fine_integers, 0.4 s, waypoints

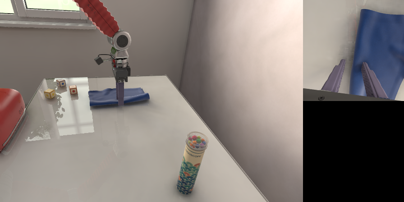R 559 144 26, 0 0 -100, -5 100 0, 43. Camera 493 -580 455, 25 82 -51, 97 -25 7
55853,14353,2603,835,-31373,-45,4266

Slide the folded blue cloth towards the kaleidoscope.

55774,14887,1451,835,-31364,-49,2461
